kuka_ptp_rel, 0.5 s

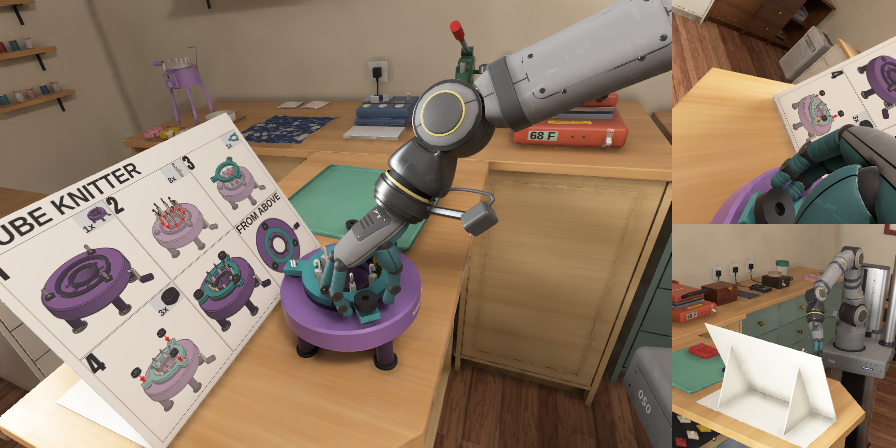R joints 27 8 16 109 29 37 -53, 504 -24 119, -2 0 -100, 93 37 -2, 37, tips 13 14 104, 18 64 105, 4 64 105. Torso joints 539. Base. Camera 439 299 425, 23 -82 -52, -97 -20 -11

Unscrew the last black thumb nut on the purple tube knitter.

PTP_REL {A1 -10.57, A2 -1.98, A3 -3.52, A4 2.21, A5 -37.72, A6 -3.22, A7 59.14}
GRIP(36.9)
